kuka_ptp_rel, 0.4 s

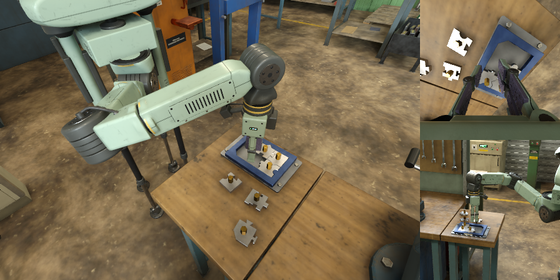R joints 40 103 -72 106 -73 103 -147, 667 121 74, 0 0 -100, -60 80 0, 33. Torso joints 581. Base. Camera 924 -182 523, -58 38 -72, 60 80 -7

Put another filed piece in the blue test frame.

PTP_REL {A1 8.19, A2 2.71, A3 -1.64, A4 1.16, A5 2.48, A6 -2.45, A7 -4.58}
GRIP(30.1)
SET_torso({t1 -1.6})
